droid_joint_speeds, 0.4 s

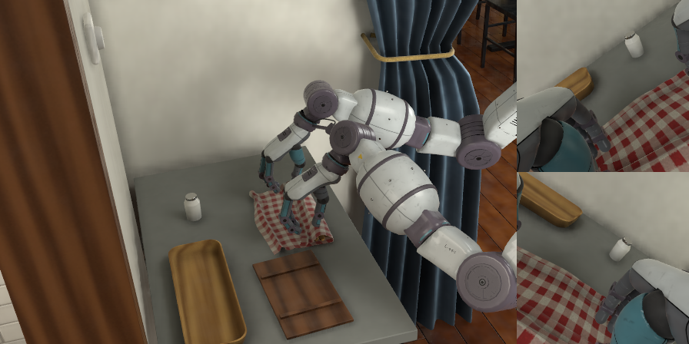R joints 44 19 -7 90 28 -80 -8, 798 -275 897, 0 0 -100, 96 27 0, 27, tips 22 34 153, 30 82 155, 6 79 154. L joints 55 5 -49 92 0 -97 61, 736 -88 903, 0 0 -100, -96 -27 0, 28, tips 21 -34 153, 30 -82 155, 6 -83 154. Torso joints 526. Base. Camera 653 1311 1912, 11 -85 -52, -99 -8 -9

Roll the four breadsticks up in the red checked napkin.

[0.04, -0.03, -0.03, -0.12, -0.02, 0.08, -0.02, 0.74, -0.001, 0.003, 0.001, -0.001, -0.004, 0.000, 0.000, 0.000, 0.000, 0.02, -0.01, 0.02, -0.16, 0.01, 0.14, -0.02, 0.75, 0.000, -0.003, -0.001, -0.001, 0.006, 0.002, 0.000, 0.002, -0.001, 0.000, 0.000, 0.000, 0.000]
